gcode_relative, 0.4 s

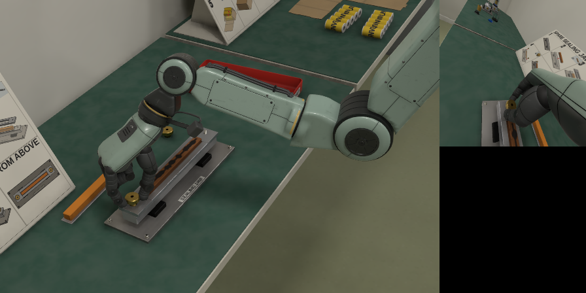R 541 403 924, 0 0 -100, 31 95 0, 11, tips 20 36 149, 21 77 151, 8 54 76, -13 52 67. Camera -263 871 1737, 60 -52 -61, -68 -74 -4

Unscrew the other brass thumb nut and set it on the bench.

G91 G1 X-0.6 Y0.3 Z-1.8 A-0.2 B0.0 C0.2 S0.0
M100 (thumb) -1.4 0.3 -0.1
M100 (index) 0.0 -1.1 -0.3
